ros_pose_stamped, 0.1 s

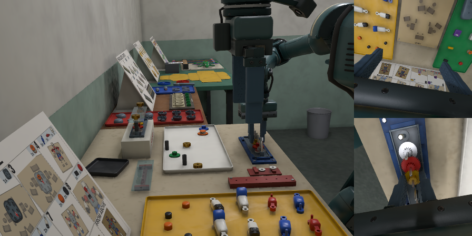R 287 -240 45, 0 0 -100, 100 7 0, 24. L 426 376 305, 0 0 -100, 0 100 0, 110. Base. Camera 514 903 429, 2 -97 -26, -100 -1 -4
right_pose: {position: {x: 0.2868, y: -0.2398, z: 0.0452}, orientation: {x: 0.680, y: 0.733, z: -0.001, w: 0.000}}
right_gripper: {position: 0.0239}
left_pose: {position: {x: 0.4256, y: 0.3756, z: 0.3052}, orientation: {x: 0.000, y: 1.000, z: 0.000, w: 0.000}}
left_gripper: {position: 0.1100}
base: {forward: 0.0000, left: 0.0000, turn_left: 0.000}

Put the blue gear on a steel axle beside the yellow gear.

right_pose: {position: {x: 0.2868, y: -0.2397, z: 0.0482}, orientation: {x: 0.680, y: 0.733, z: -0.001, w: 0.000}}
base: {forward: -0.0003, left: 0.0000, turn_left: 0.000}
